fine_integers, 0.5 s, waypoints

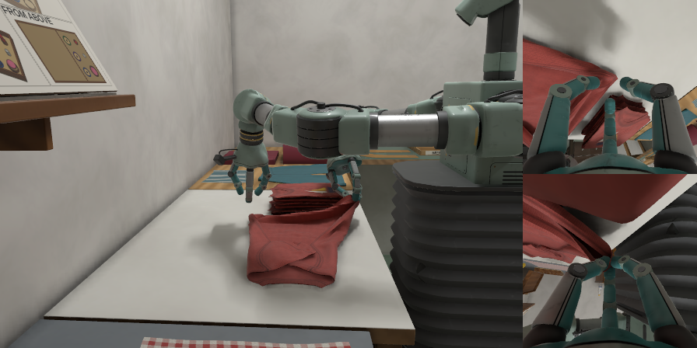R 325 -103 75, -20 63 -75, -97 -2 24, 0, tips 0 -6 148, 7 5 148, -8 4 148. L 599 -88 88, 10 -26 -96, 91 -35 19, 35, tips 0 25 146, 22 -13 147, -22 -13 146. Base. Camera 420 1055 368, 12 -97 -20, -99 -12 -2
32485,-10335,7486,-18407,19634,9139,0,0,-635,14771,661,527,14771,-774,402,14769,59888,-8763,8803,23782,15932,-913,3489,0,2534,14634,2216,-1275,14674,-2209,-1257,14643,0,0,0

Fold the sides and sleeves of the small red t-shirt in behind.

32487,-10325,7487,-18409,19627,9143,3150,0,1878,13098,-2372,-1350,12214,2157,-1295,12331,59542,-9251,9142,26220,12969,1033,3480,0,2610,14553,2206,-1271,14678,-2203,-1243,14648,-2,4,-1
